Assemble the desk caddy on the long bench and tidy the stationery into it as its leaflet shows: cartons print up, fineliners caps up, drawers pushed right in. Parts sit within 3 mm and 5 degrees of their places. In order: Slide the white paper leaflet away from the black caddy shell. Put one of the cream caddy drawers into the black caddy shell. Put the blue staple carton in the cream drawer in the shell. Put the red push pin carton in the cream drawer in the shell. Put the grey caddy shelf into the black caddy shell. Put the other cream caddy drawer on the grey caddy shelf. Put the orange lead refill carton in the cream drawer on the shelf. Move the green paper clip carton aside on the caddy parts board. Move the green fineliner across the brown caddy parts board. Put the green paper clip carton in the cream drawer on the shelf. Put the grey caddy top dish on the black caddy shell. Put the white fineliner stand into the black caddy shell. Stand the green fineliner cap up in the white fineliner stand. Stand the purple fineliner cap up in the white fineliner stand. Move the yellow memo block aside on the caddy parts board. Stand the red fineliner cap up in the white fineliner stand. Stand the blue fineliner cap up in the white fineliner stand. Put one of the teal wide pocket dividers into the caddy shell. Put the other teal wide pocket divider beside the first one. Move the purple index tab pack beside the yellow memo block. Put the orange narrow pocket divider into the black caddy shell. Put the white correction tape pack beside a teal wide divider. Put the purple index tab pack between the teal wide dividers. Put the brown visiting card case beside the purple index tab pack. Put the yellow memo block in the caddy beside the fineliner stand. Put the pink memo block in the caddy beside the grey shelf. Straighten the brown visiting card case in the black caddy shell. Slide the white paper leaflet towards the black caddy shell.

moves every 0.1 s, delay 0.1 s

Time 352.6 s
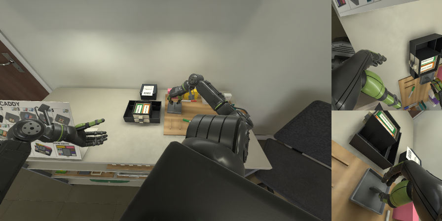C547 R517639395502599517401500513022t515528624i524565626m506565625r490541566l479539560e574598321 L430610325585524547530405496096t515512623i521394624m504394625r487393622l472396602e405583224 E442547

R501517499
R501509498
R500502498501500500500
hold
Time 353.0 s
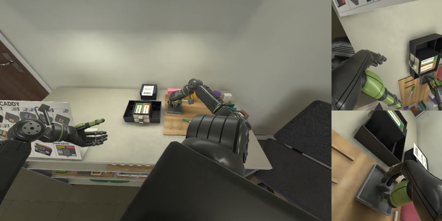C547 R517645395502599517401500512022t515528624i524565626m506565625r490541566l479539560e573600320 L430610325585524547530405496096t515512623i521394624m504394625r487393622l472396602e405583224 E442547

hold
Rt500505500i500493500m500495500
hold
Rt500505500i499493500m500495500
Rt500505500i499493499m500495500
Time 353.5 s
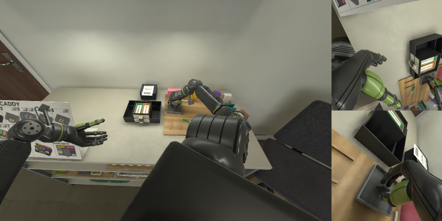C547 R517645395502598518401500512014t515532625i524561626m506561625r490541566l479539560e573601320 L430610325585524547530405496096t515512623i521394624m504394625r487393622l472396602e405583224 E442547

Rt500505500i500493500m500495500
Rt500505500i500494500m500495500
Rt500501500i500499500m500495500
Rt500502500i499498499
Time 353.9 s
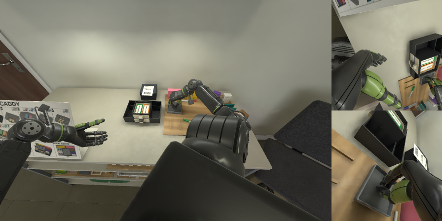C547 R517645395502598518401500512004t515536625i524554627m506556626r490541566l479539560e573601320 L430610325585524547530405496096t515512623i521394624m504394625r487393622l472396602e405583224 E442547

Rt501510497i498493498m500497498r500500499l500500499
Rt502519493i498489496m500494496r500500497l501500497
Rt502524490i497487495m499492495
Rm499491495r500500497
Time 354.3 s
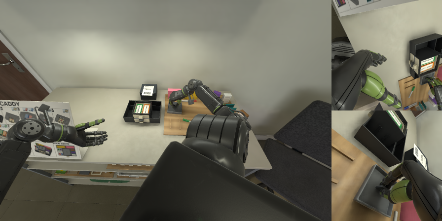C547 R517645395502598518401500512001t515537625i524553626m507554625r490541564l479539558e573600320 L430610325585524547530405496096t515512623i521394624m504394625r487393622l472396602e405583224 E442547

R500498499i496487495m499490495r500500497l501500497
Ri497487495
R501496499r500500497
R501488498t503523491r500501497l500500498
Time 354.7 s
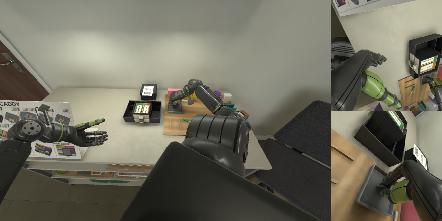C547 R517645395502598518401500512001t515538624i524552626m507554625r490540561l479539555e573600320 L430610325585524547530405496096t515512623i521394624m504394625r487393622l472396602e405583224 E442547

R501479498
R501472499
R501472499r499501498l500501499
R500481499
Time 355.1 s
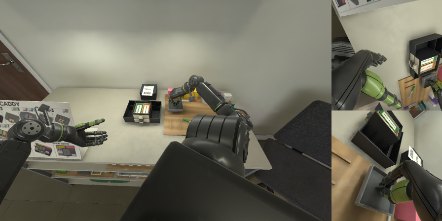C547 R518638395502598518401500512000t515537625i525552626m507554625r490541558l479539553e574598320 L430610325585524547530405496096t515512623i521394624m504394625r487393622l472396602e405583224 E442547

hold
Rt504523491r500501499l500501499
hold
R499496498501500500500
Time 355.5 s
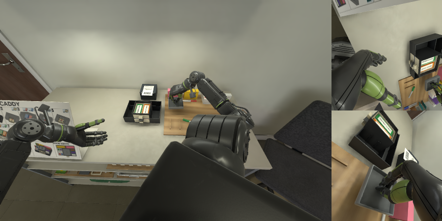C547 R518634395502598518401500512000t515537625i525552626m507554625r490542557l479540552e575597321 L430610325585524547530405496096t515512623i521394624m504394625r487393622l472396602e405583224 E442547

R492483494505500501500
R484469490510500503500
R474461487516500505500
R465458484519501506500
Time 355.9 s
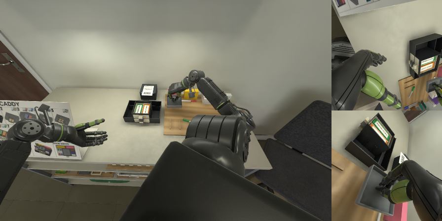C547 R514627393500597525401497512000t515537625i525552626m507554625r490543556l478541551e576597319 L430610325585524547530405496096t515512623i521394624m504394625r487393622l472396602e405583224 E442547

R456467479515501508500
R449479476509500509500
R446489479502500508500
R446494484495499506500
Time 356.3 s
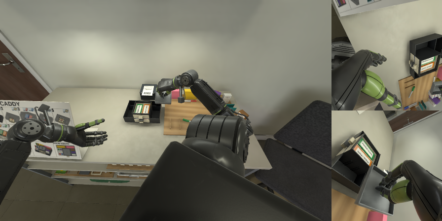C547 R495613386491588546402484511000t515537625i525552626m507554625r490543556l478541551e573602317 L430610326585524547530405495096t515512623i521394624m504394625r487393622l472396602e405583225 E442547

R450498487487499502500
R455502488481500497500
R463502490480501495500
R472503494482501494500
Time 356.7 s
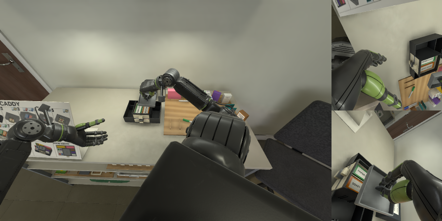C547 R472613380488595530402483514000t515537625i525552626m507554625r490543556l478541551e562598331 L430611326585524547530405496096t515512623i521394624m504394625r487393622l472396602e405583225 E442547

R485512497488500497500
R496519499494500501500t505523490l500501499
R500514499497500502500
R501503500
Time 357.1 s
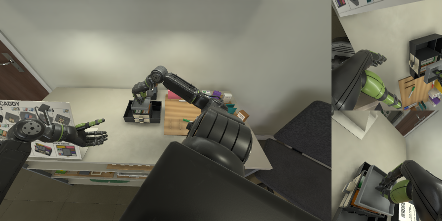C547 R464619378493599512402491517000t515537625i525552626m507554625r490543556l478541551e555596337 L431611325585524547530405496096t515512623i521394624m504394625r487393622l472396602e405583224 E442547

hold
hold
R499501498500499502500
R499504499500498504500
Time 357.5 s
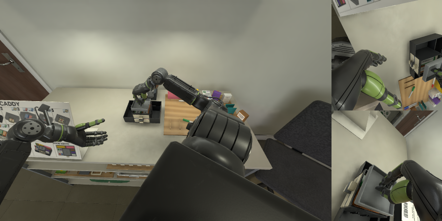C547 R464620378492599511402490517000t515538624i525552626m507554625r490543556l478542550e555597337 L430610325585524547530405496096t515512623i521394624m504394625r487393622l472396602e405583224 E442547

R500503499500499503500
hold
R500501498
R500504499
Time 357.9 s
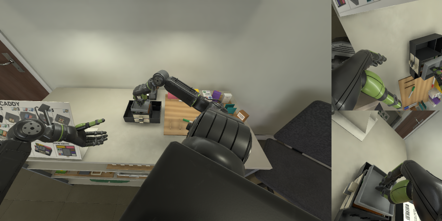C547 R464621378488599510402486516000t515538624i525552626m507554625r490543556l478542550e555598335 L430610325585524547530405496096t515512623i521394624m504394625r487393622l472396602e405583224 E442547

R502504500
R503501501
R504498501
R504498501
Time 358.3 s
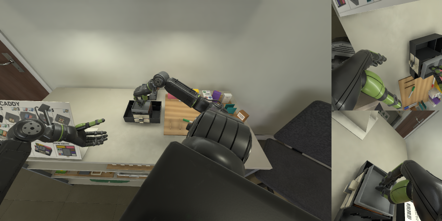C547 R464623379488599510402486516000t515538624i525552626m507554625r490543556l478542550e556599335 L431610325585524547530405496096t515512623i521394624m504394625r487393622l472396602e405583224 E442547

R502500500501500499500
R500502499503500497500
R499502499504500496500
R499502498504500496500
